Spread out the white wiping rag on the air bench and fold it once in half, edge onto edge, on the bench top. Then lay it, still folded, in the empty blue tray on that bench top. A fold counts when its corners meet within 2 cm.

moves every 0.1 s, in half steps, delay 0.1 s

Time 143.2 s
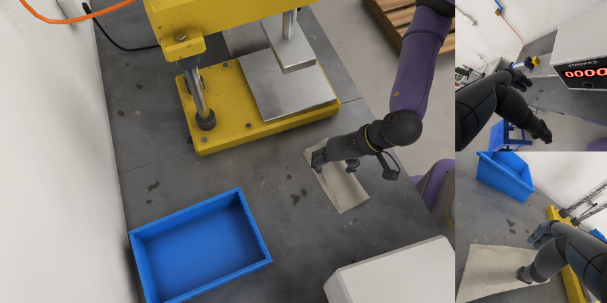C563 R539706341501600500401501511054t517505605i526575606m507575606e590643407 L613658265501600500548499588083t517511604i526408607m507408607e688639253

R504498501500466500500t500499500
R504498501499466498500
R503500503499466498500
R503500503500466500500
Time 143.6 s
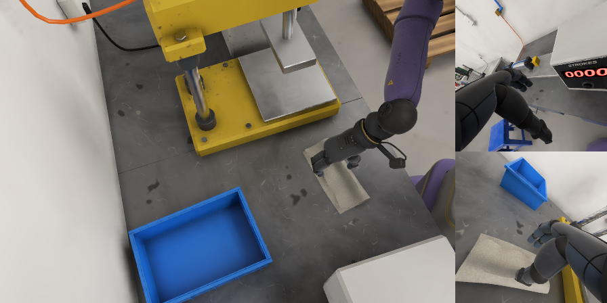C563 R539706342502600500401502485056t517504605i526576606m507576606e585637413 L613658265501600500548499588083t517511604i526408607m507408607e688639253

R504500501500466500500e464464519
R504500501500466500500
R503498503500474500500
hold
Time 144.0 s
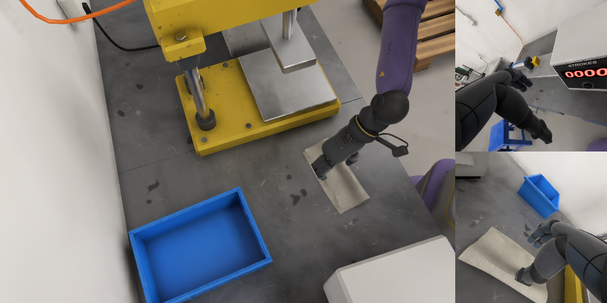C563 R540707342502600501408502462056t517504605i526576606m507576606e578630417 L613658265501600500548499588083t517511604i526408607m507408607e688639253

hold
R502500501i500501500m500501500
R507516504499498502500t500499500
R513532506i500501500m500501500
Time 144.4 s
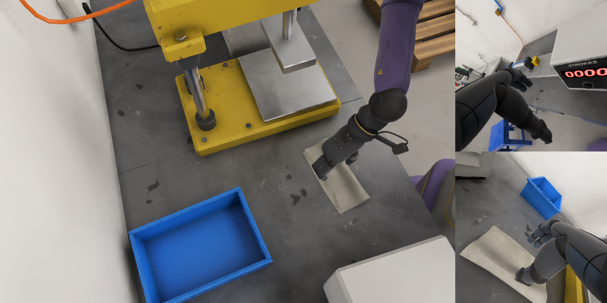C563 R540709342501600501408502461057t517504605i526576606m507576606e578630417 L613658265501600500548499588083t517511604i526408607m507408607e688639253

R511534505
R504526501500498500500
R499522498
R496520499t500502500i500499500m500499500
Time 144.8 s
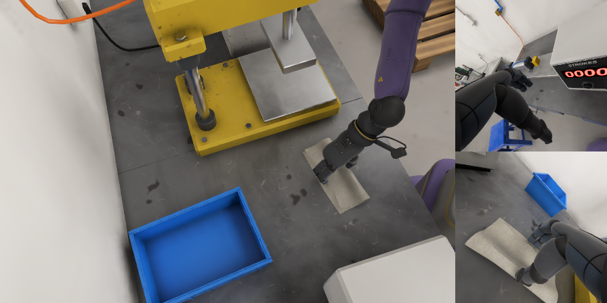C563 R541716342501600501409502460057t517503605i526576606m507576606e581634415 L613658265501600500548499588083t517511604i526408607m507408607e688639253

R498512499t500509500i500494500m500497500
Rt500506500i500495500m500495500
Rt500514500i500491500m500495500
Rt502528495i500480496m500489499
